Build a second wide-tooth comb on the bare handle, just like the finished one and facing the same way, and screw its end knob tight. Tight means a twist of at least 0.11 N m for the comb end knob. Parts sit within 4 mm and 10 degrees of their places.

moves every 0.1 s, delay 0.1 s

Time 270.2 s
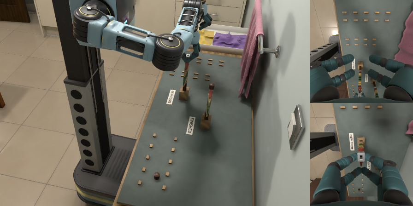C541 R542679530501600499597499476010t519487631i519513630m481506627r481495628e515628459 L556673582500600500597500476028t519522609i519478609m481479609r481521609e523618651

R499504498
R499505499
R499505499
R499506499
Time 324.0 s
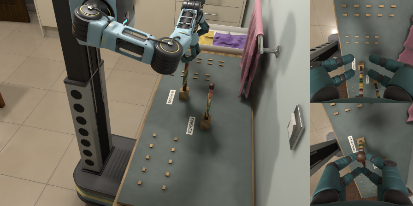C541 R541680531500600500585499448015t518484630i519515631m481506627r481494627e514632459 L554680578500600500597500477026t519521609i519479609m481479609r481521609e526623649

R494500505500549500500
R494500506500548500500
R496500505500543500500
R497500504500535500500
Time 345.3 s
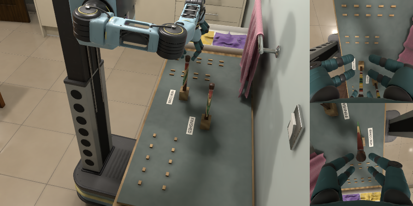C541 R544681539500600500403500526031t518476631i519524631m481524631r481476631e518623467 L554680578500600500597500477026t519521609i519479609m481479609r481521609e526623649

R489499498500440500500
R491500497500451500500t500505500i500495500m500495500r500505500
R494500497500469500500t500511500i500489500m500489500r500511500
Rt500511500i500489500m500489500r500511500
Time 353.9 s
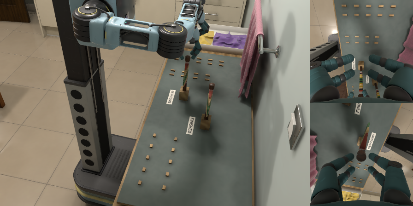C541 R542681539500600500401500486031t518476631i519524631m481524631r481476631e518621466 L554680578500600500597500477026t519521609i519479609m481479609r481521609e526623649

R495499498500477500500
Rt500505500i500494500m500495500r500505500
Rt500501499i500495498m500496498r500505498
Rt500506497i500487495m500491495r500510495
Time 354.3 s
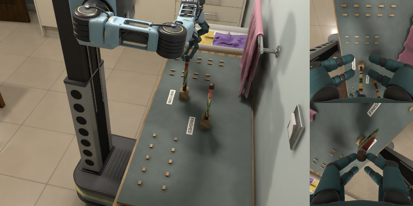C541 R541681538500600500412500452018t518483631i519518632m481514631r481486631e518621465 L554680578500600500597500477026t519521609i519479609m481479609r481521609e526623649

Rt500511495i500482492m500484492r500516492
Rm500487494
Rt500513496i500482493m500490496r500510496
hold
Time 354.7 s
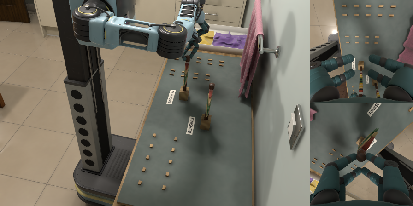C541 R541681538500600500412500452016t518484630i519516630m481506627r481494627e518621465 L554680578500600500597500477026t519521609i519479609m481479609r481521609e526623649

hold
Ri500481492
hold
R499499499500502500500
R500499500500510500500
R502500501500521500500
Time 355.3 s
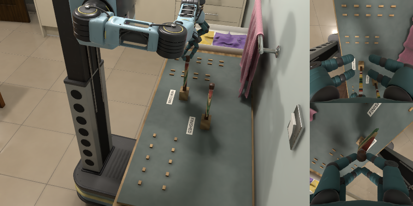C541 R541681538500600500412500452015t518485630i519516631m481506627r481494627e518621465 L554680578500600500597500477026t519521609i519479609m481479609r481521609e526623649

R504500501500534500500
R505500501500544499500
R506500500500550499500e501501504
R506500499500552499500
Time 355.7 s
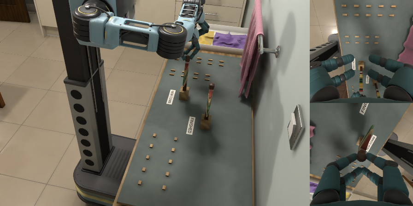C541 R542681539500600500401500484015t518485630i519516631m481506627r481495627e518622466 L554680578500600500597500477026t519521609i519479609m481479609r481521609e526623649

R506499498500552500500
R506499497501552500500
R506499496501552500500
R505499495500552499500e499501498
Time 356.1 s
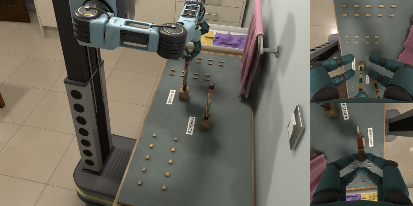C541 R545681539500600500410500544015t518485630i519516631m481506627r481495627e518623467 L554680578500600500597500477026t519521609i519479609m481479609r481521609e526623649

R504499493500552500500
R503500492500552500500
R502499492500552500500
R501499492500552500500e499501495
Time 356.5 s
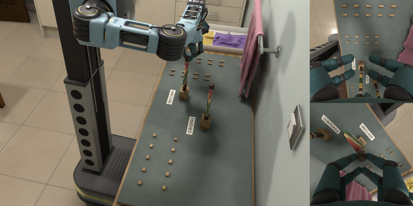C541 R547681537500600500453500588015t518485630i519516631m481506627r481495627e517624466 L554680578500600500597500477026t519521609i519479609m481479609r481521609e526623649

R500499491500552499500
R499499491500552499500
R497499492500552500500
R496500492501552500500
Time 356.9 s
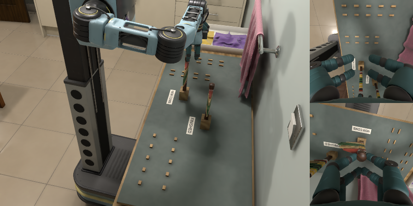C541 R548681534501600500513500599015t518485630i519516631m481506627r481495627e517624464 L554680578500600500597500477026t519521609i519479609m481479609r481521609e526623649

R496500492501552500500
R495500492500552500500e498503493
R494500493500552500500
R493500495500552500500
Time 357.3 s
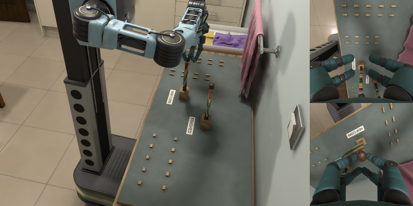C541 R547681531501600500568500573015t518485630i519516631m481506627r481495627e516626461 L554680578500600500597500477026t519521609i519479609m481479609r481521609e526623649

R492499496500552500500
R491499497500553500500
R491500498500553500500
R491500499500552500500e498505498
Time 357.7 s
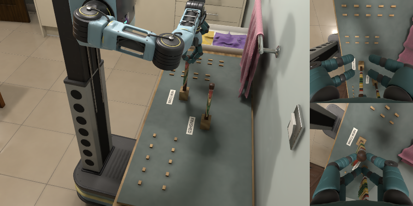C541 R544681530500600499598500520015t518485630i519516631m481506627r481495627e515628459 L554680578500600500597500477026t519521609i519479609m481479609r481521609e526623649

R491500501500552500500
R491500502500552499500
R492501502500552499500
R492500503500552499500
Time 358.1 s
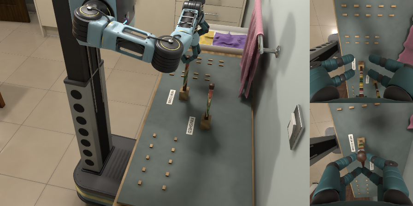C541 R542681530500600499591500459015t518485630i519516631m481506627r481495627e514630459 L554680578500600500597500477026t519521609i519479609m481479609r481521609e526623649

R493500504501552500500e500506504
R494500506501551500500
R495500506500546500500
R496500505500537500500
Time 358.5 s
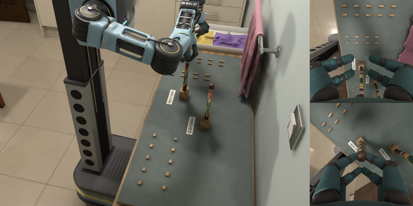C541 R540681532500600500551500414015t518485630i519516631m481506627r481495627e514633460 L554680578500600500597500477026t519521609i519479609m481479609r481521609e526623649

R497500503500524500500
hold
hold
hold
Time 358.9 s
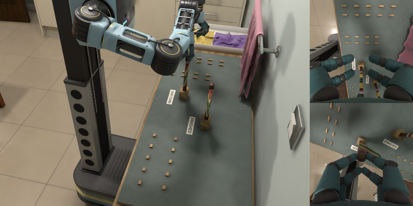C541 R539681533500600500519500402015t518485630i519516631m481506627r481495627e514634462 L554680578500600500597500477026t519521609i519479609m481479609r481521609e526623649

hold
Rt500506498i500490496m500496498r500504498
Rt500500501i500501500m500499500r500499500
Rt500498500i500502500m500502500r500498500
Rt500496500i500504500m500504500r500496500
Rt500492499i500507500m500511501r500489501
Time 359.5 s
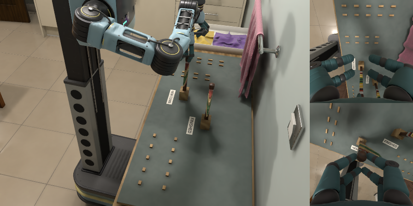C541 R539681533500600500519500402019t518483631i519519631m481508628r481492628e514634462 L554680578500600500597500477026t519521609i519479609m481479609r481521609e526623649

Rt500492500i500507500m500513502r500487502
Rt501496500i500503500m500512503r500488503
Rm500508502r500492502
R499500498500493500500
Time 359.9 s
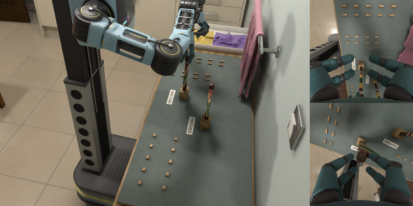C541 R539681533500600500519500402032t518476631i519524631m481520630r481480630e514634462 L554680578500600500597500477026t519521609i519479609m481479609r481521609e526623649

R500500496500480500500m500503501r500497501
R501500494500462500500
R503500493500447500500
R505499493500437500500e501488494
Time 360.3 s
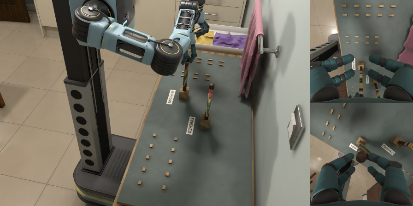C541 R539681532500600499545499411031t519476631i519524631m481523631r481477631e514634461 L554680578500600500597500477026t519521609i519479609m481479609r481521609e526623649

R507499493500433500500
R508499494500431500500
R509499496500431500500
R509499498500431500500
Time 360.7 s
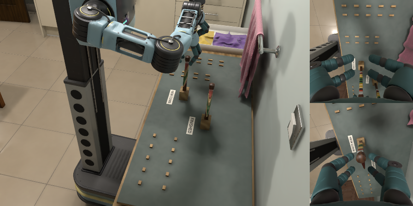C541 R542681530500600499595500469031t519476631i519524631m481524631r481476631e514630459 L554680578500600500597500477026t519521609i519479609m481479609r481521609e526623649

R509499501500431500500e503490504
R508499503500430500500
R508499505500430500500
R506499507500430500500
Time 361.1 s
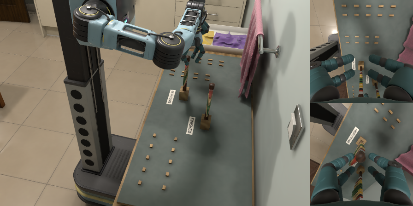C541 R546681531500600500587500549031t519476631i519524631m481524631r481476631e515627460 L554680578500600500597500477026t519521609i519479609m481479609r481521609e526623649

R505499508500431500500
R502499509500431500500e504492510
R500499509500431500500
R499499509500431499500
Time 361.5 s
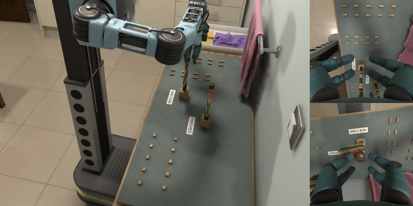C541 R548681534500600500523500597031t519476631i519524631m481524631r481476631e517625463 L554680578500600500597500477026t519521609i519479609m481479609r481521609e526623649

R497499509500431500500
R494499509500431500500
R492499507500431500500e502494507
R491499506500430500500
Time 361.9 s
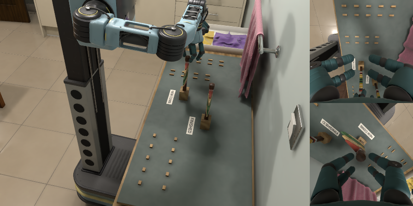C541 R547681537500600500445500583031t519476631i519524631m481524631r481476631e518624466 L554680578500600500597500477026t519521609i519479609m481479609r481521609e526623649

R490499504500430500500
R489499503500431500500
R488499500500431500500
R489500498500436500500e500496497
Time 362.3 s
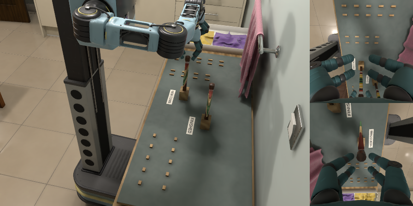C541 R544681539500600500401500516031t519476631i519524631m481524631r481476631e518622467 L554680578500600500597500477026t519521609i519479609m481479609r481521609e526623649

R490500497500444500500
R493500497500460500500t500511500i500488500m500488500r500512500
R496499498500477500500
Rt500501500i500498499m500498499r500503499
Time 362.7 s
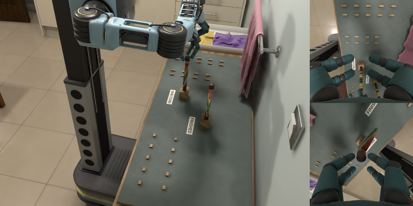C541 R541681538500600500410500456022t519481631i519519631m481519631r481481632e518621466 L554680578500600500597500477026t519521609i519479609m481479609r481521609e526624649

Rt500504498i500492497m500493497r500507497
Rt500509496i500485493m500488494r500513494
Rt500512495i500481492m500483492r500518492
R498499499t500509497i500485494m500490496r500510496
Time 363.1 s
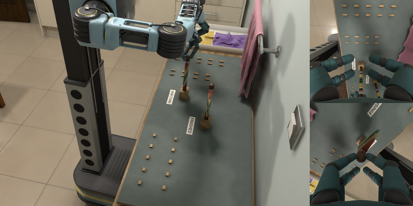C541 R541681538500600500413500451016t519484630i519516630m481509628r481492628e518621466 L554680578500600500597500477026t519521609i519479609m481479609r481521609e526624649

Rt500506498i500490497m500499500r500501500
Rt500503499i500493498m500502501r500498501
Rm500501501
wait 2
R500500500500510500500
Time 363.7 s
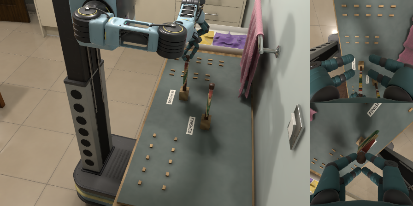C541 R541681538500600500412500452015t519484630i519515630m481508628r481493628e518621465 L554680578500600500597500477026t519521609i519479609m481479609r481521609e526624649

R502500501500522500500
R504500501500536499500
R505500502500544499500t500505499i500492498m500499500r500501500
R506500502500549499500t500506499i500490497m500497499r500503499e500501504
